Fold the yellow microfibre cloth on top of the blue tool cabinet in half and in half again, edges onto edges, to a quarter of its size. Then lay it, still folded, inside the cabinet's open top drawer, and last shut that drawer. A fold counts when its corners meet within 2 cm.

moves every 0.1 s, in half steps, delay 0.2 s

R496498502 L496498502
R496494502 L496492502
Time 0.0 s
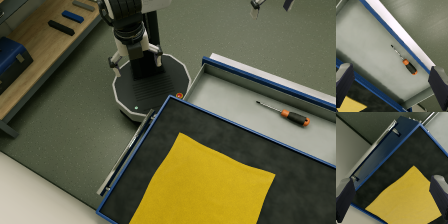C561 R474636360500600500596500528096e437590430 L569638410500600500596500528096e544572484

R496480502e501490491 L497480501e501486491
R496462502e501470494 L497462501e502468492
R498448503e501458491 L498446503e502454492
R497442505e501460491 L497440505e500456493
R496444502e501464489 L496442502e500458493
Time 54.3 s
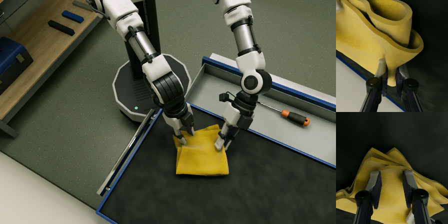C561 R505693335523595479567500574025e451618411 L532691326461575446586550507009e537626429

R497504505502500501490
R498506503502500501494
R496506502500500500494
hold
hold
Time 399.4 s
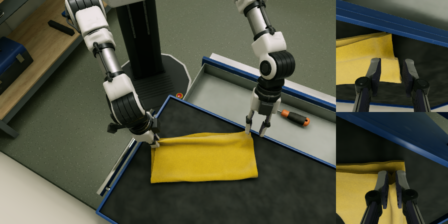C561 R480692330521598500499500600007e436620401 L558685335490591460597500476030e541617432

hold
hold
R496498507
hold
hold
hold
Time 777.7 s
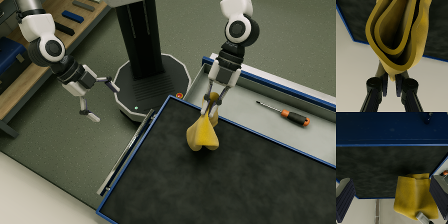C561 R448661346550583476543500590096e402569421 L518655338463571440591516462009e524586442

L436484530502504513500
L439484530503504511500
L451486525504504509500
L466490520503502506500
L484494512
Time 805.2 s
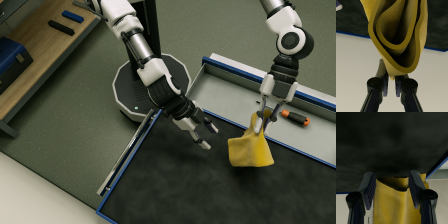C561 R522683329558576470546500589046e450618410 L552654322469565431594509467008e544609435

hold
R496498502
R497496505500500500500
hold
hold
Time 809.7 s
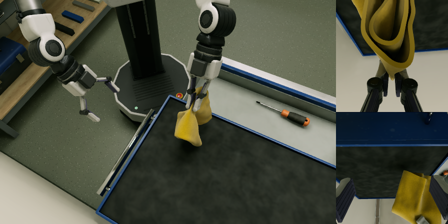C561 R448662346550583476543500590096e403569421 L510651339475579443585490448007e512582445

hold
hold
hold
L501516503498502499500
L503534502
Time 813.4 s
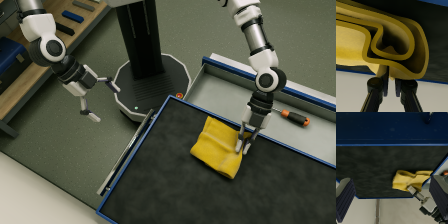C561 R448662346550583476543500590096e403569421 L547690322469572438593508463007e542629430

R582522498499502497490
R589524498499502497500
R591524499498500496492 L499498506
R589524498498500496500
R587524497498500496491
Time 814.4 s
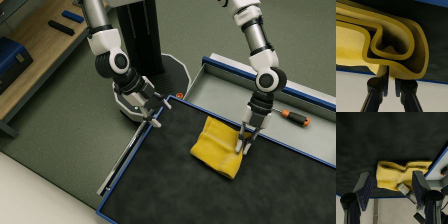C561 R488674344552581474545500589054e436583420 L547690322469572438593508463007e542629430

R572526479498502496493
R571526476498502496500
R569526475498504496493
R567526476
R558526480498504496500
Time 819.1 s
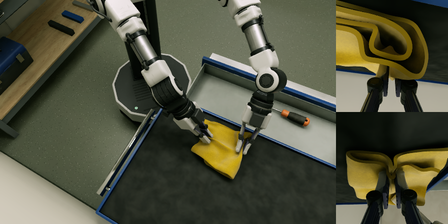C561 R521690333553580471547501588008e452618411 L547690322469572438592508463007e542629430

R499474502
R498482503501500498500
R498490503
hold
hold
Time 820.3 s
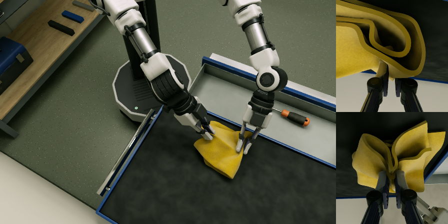C561 R522682332553580471548500588008e452615412 L547687322469571437593508463007e542627431

R501458503 L497446505496498502500
R502460501 L500446504496496502500
R502460501499500497500 L501446503
R502460501 L503446502498498503500
R504460500498500496500 L503446502495498504500
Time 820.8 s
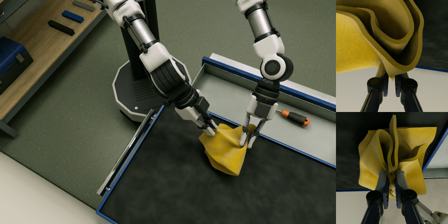C561 R523673332553579471548500588008e451612413 L547675322469569435593509465007e542618432

R505458499 L506446501495498504500
R504458500498500496500 L508446502495498504500
R504460500 L508446502495498504500
R504462500 L506448501495498504500
R502470501499500497500 L503458502495498504500
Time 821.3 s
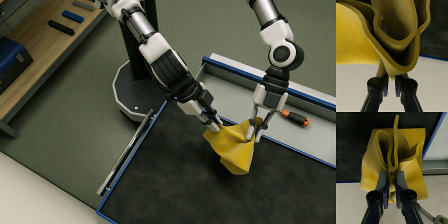C561 R525663330555578470548500588008e451611413 L549662321468566432594511466007e543613434

R499480502 L502472504
R498488503
hold
R493498508 L494498506
hold
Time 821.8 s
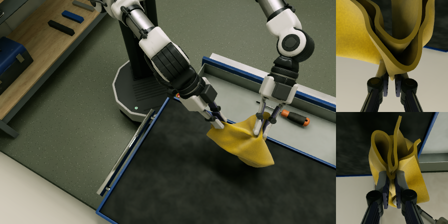C561 R527657329556577469548500588008e451614412 L551654321467564430594512467007e545612434

hold
hold
hold
hold
R492500509 L493498508
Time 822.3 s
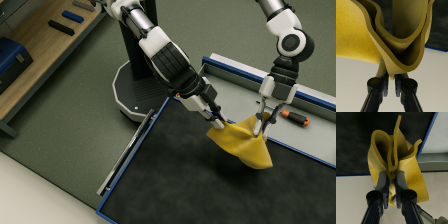C561 R527657329556577469548500588008e451614412 L551654321467564430594512467007e544612434

hold
hold
hold
hold
hold
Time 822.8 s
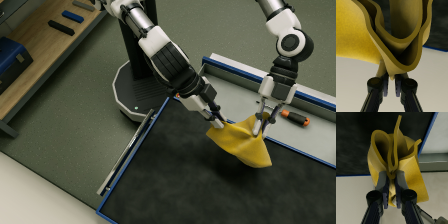C561 R526657330556577469548500588008e451612412 L551654321467564430594512467007e544611435

hold
R493498508
hold
hold
hold
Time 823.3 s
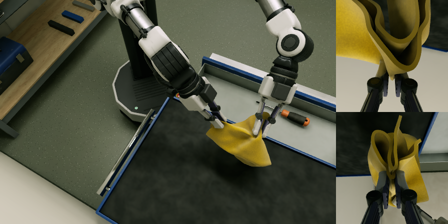C561 R526657330556577469548500588008e451612412 L551654321467564430594512467007e544611435

hold
hold
hold
R497506505 L500512504
R497516505 L500526504
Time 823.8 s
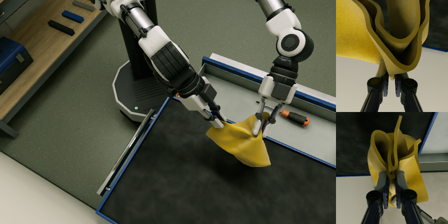C561 R526657330556577469548500588008e451612412 L551654321467564430594512467007e544611435

R490528510 L492542507504502498500
R478532515501498503500 L480546511507504495500
R465530521503498506500 L465546517510506494500
R458526525505498507500 L458542522511506493500
R455522527503498506500 L454540524512508491500
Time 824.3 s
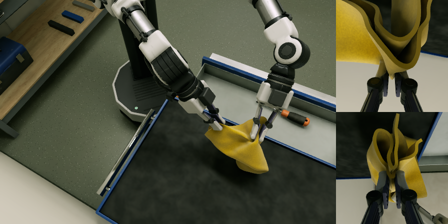C561 R526662330556577470547500588008e451610413 L550661321467566432593512466007e544615433

R455522527 L451538525512508491500
R456520525502498504500 L454536524512510491500
R458520525504498505500 L452536523510510490500
R459518523 L455538523510508490500
R462518522501496503500 L455538523509508492500
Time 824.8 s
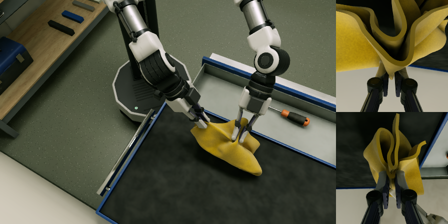C561 R516668335553580472546500589007e449600417 L540671325468574441592509461007e538613432

R463516520 L457538524509506492500
R466516520 L457540524508506491500
R469514517502498501500 L459542520506506490500
R475514516 L464542519504506489500
R482512511 L473536515503506490500
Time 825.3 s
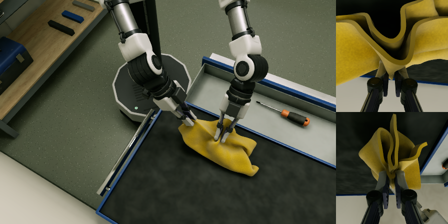C561 R507673340552581474544500590007e447594418 L529682329470581449590505456007e531612431

R489508507 L482524511501504494500
L492512507
hold
hold
hold
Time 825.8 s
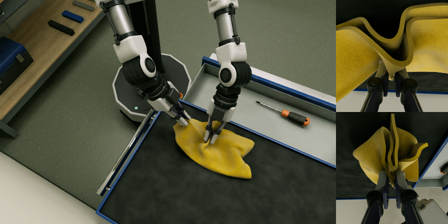C561 R503676341552582475544500590007e446593418 L523689332474584452588501453007e526612430

R502496501
R506498497500498500500
R509498496
R508498498
R504498500
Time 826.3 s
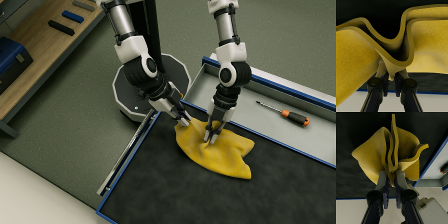C561 R504676341552582476543500590007e446593418 L523689332474584452588501453007e526613430

hold
hold
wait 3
R501498503
R503498499
hold
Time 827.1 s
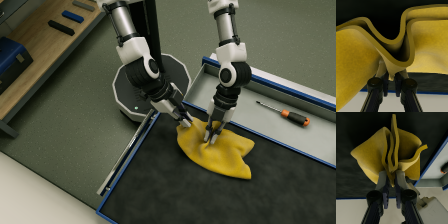C561 R505676340552582475543500590007e446595417 L524690332474584452588501453007e526613430

hold
R498498503
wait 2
L498500503498500499505
L498500503498500499533
hold
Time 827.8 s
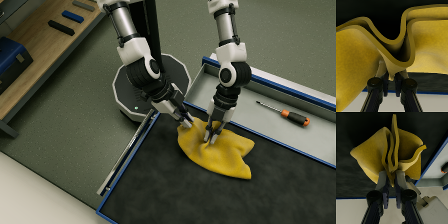C561 R506676340552582475543500590007e446595417 L523690332474584452588501453007e526613430

L497496505500500500530
L497490505
L499482506500500500506
L500468507
L505452512
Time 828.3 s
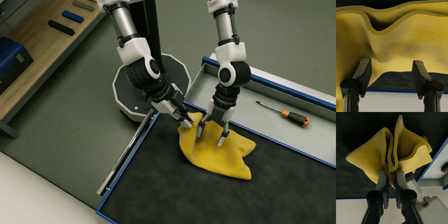C561 R506676340552582476543500590007e446595417 L523689332474584452588500453057e526612430

L513442521501502498500
L526440531501504498500
L549452544504506498500
L564470553506508497500
L560484548506508497500
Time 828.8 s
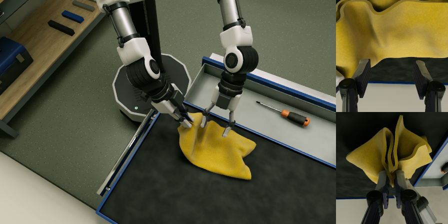C561 R506676340552582476543500590007e446595417 L527677336474584452587500451058e527602434

L543492534505506496500
L520496518
hold
hold
L498498503
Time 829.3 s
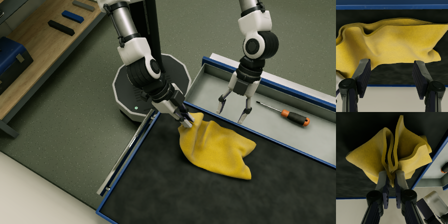C561 R506676340552582475543500590007e446595417 L538674344474586457585499447058e534595438

hold
R495498504
R485496505501500503500
R474494508501500505500
R466494508503500506500
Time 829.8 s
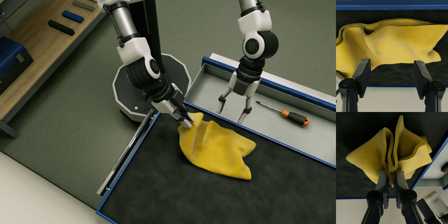C561 R506676340552582475543500590007e446595417 L538674344474586457585499447058e534595439

R463494509504500509500
R461498508506500510500
R462504506505498512500
R465512501505500512500
R472516496505500512500
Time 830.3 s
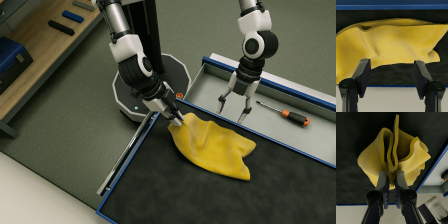C561 R498675341546586478543500590007e444592417 L538674344474586457585499447058e534595439

R481514496504500509500
R489510499
hold
R498498503
R498496503500500500500
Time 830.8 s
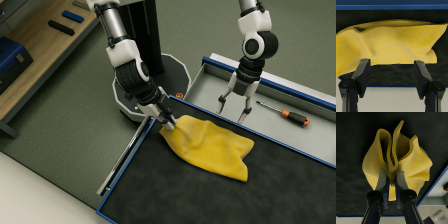C561 R493679340540590481543500590007e442594415 L538674344474587457585499447058e534595438

R498498503
hold
hold
R495498497
R490498490
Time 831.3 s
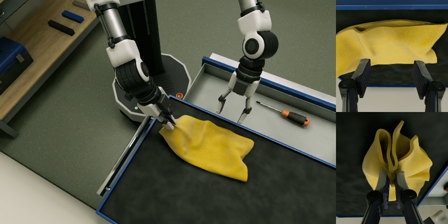C561 R493679340540590481543500590007e442594415 L538674344474587457585499447058e534595439

R486498480
R483500477
R485504478500502500500
R488508481
R493510492
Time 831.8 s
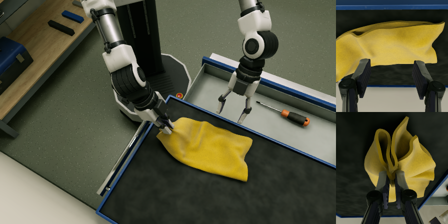C561 R490679335540590481543500590007e440596412 L538674344474587457585499447058e534595439

R497510501
hold
hold
hold
hold
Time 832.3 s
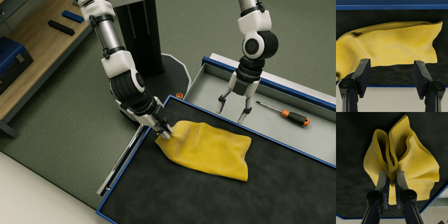C561 R490681333539590481543500590007e439599410 L538674344474587457585499447058e534595439

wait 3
R501500510
R506504517
R511508525
R514508529501498498500
R513510530
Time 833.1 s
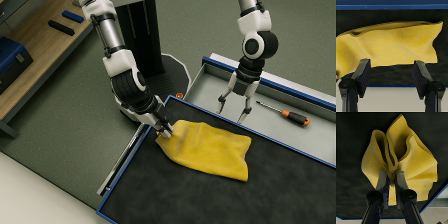C561 R490682335539590481543500590007e439598411 L538674344474587457585499447058e534595439

R513512530
R512514528
R512514528499500497500
R509510524
R506506517
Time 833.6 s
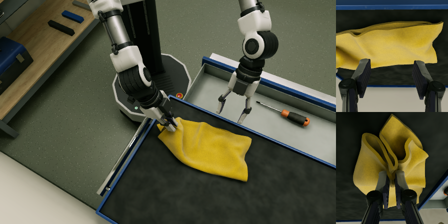C561 R494686341540590481543500590007e443597414 L538674344474587457585499447058e534595439

R501502510
hold
hold
hold
hold
R493504500498500499500
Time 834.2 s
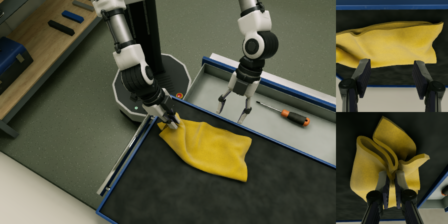C561 R495687344541589481543499590007e445596416 L538674344474587457585499447058e534595439

R489510496
R486514492498500499500
R486512492498500496500
R489508496
hold
R498498503
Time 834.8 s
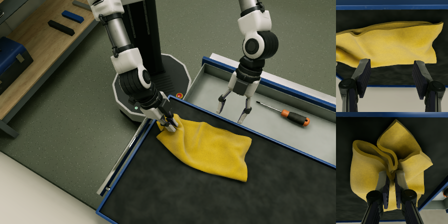C561 R493690342542588480543500590007e443597414 L538674344474587457585499447058e534595439

hold
hold
hold
R498496503500500500531
R498494503500500500540
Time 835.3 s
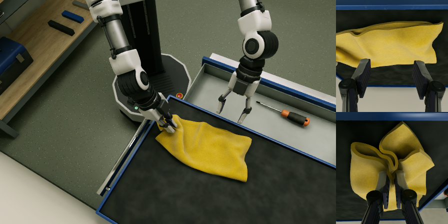C561 R493690342543588480543500590007e443597414 L538674344474586457585499447058e534595439

R498488503500500500540
R498482503
R499466502
R497452505500500500503
R487442511499500497500
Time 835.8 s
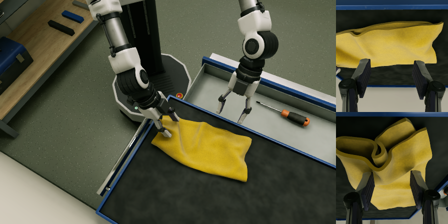C561 R493688342543588480543500590050e443596414 L538674344474587457585499447058e534595439

R472442521499498495505
R450450531499496490500
R436466539499496486503
R442478536501496487500
R457486526501496491500
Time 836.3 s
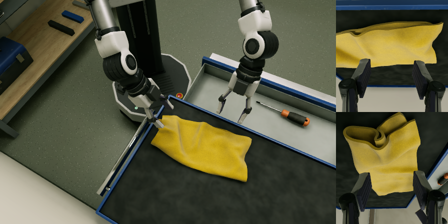C561 R486675346547586479542499591059e439585419 L538674344474586457585499447058e534595438

R480494514
hold
hold
R498498503
hold
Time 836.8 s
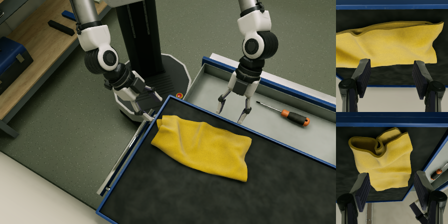C561 R479673350552583480540497592060e432579421 L538674344474587457585499447058e534595438

R500502507500500500494 L506500501499494502493
R511510513499496502500 L522506499499486502500
R519520520499492502485 L541514493496476502485
R523528525498488503500 L555522488494466503500
R518536524498486503489 L557534484491464504490
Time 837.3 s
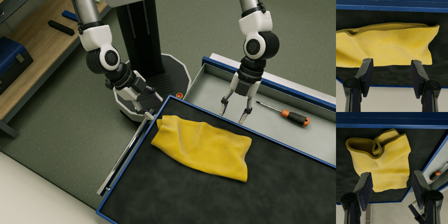C561 R481674351552583481538497592051e433579421 L541675343476586455588500452047e535596438

R508544518498486503500 L550544485485466505500
R499540511499488502495 L540542486484474504496
R493530505499492502500 L526534492487482502500
R494516503 L514518496493488500500
R495506504499498502500 L504508500496494500500
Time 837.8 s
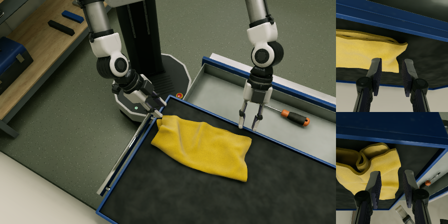C561 R484684355551585486528499596030e437583419 L553684339486580442597500477028e541601437

hold
hold
hold
L498498503
hold
R503502502499496497497
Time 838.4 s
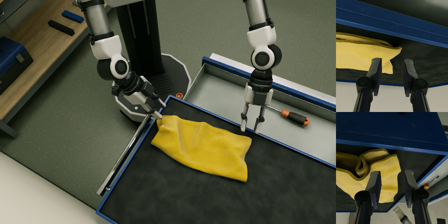C561 R483685355551585486527500596030e437585418 L555686338488579440598500480028e542602437

R512510500499488497500
R518518497500482500496
R522520494500480500500
R519516495500484500500
hold
hold
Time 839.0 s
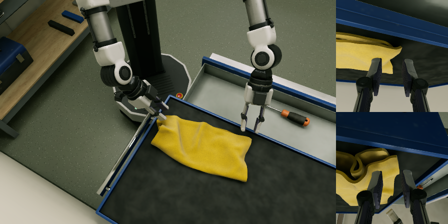C561 R486688354552585491517500599026e438589415 L555686338488579440598500480028e542602437

L497496505
hold
hold
R499504502
R499508502
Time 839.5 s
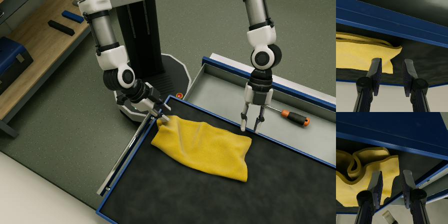C561 R488689354553585493513500599026e438591414 L555686339488579440598500480028e542602437

R498512503
R498512503
R498512503
R496510502
R496510502
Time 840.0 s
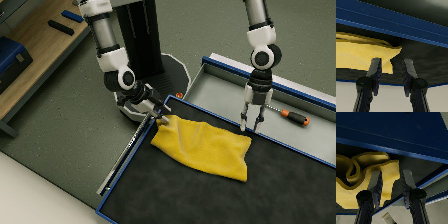C561 R488692354553585493513500599026e438593414 L555686338488579440598500480028e542602437

R498510503
R499510502
R499512502
R498498503500500500490
R498496503500500500490
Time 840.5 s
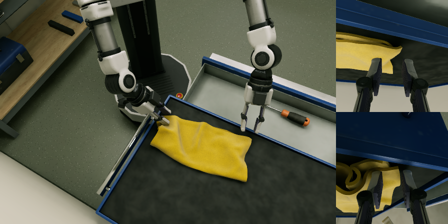C561 R488694354553585493513500599026e439594413 L555686338488579440598500480028e542602437

R499498502500500500490
hold
hold
hold
R498500503500500500494
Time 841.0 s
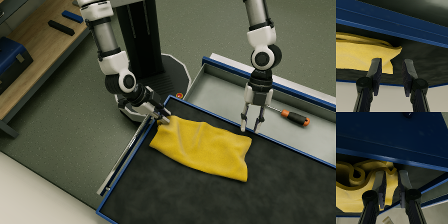C561 R488694354553585493514500599016e438594413 L555686338488579440598500480028e542602437

R498500499
R498498496500500500495
R497496494500500500495
R497496494
hold
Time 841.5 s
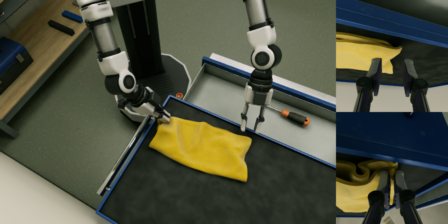C561 R488694353552585493513500599004e438595412 L555686338488579440598500480028e542602437

hold
R498498503500500500490
hold
hold
L496504491
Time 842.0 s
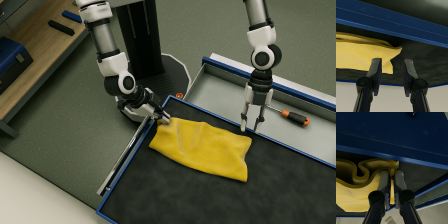C561 R487694352552585493514500599003e438595412 L555686338488579440598500480028e542602437

L497510477500500500497
L495516469
L495514472
L496508484
hold
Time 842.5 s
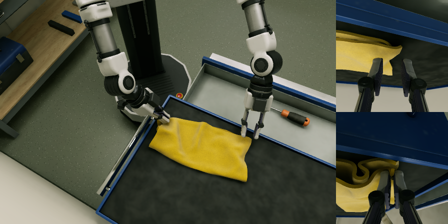C561 R487694352552585493514500599003e438595412 L554689334488579440598500480025e541608435

hold
L498496503
hold
hold
L498502503
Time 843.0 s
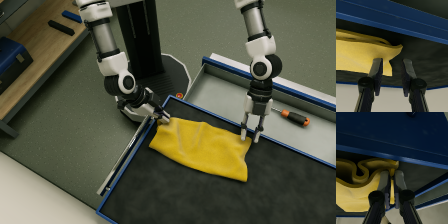C561 R487694352552585493514500599003e438595412 L554689332488579440598500480025e541611434

L498506503
L498510503
L498510503
L498510503
L498510503
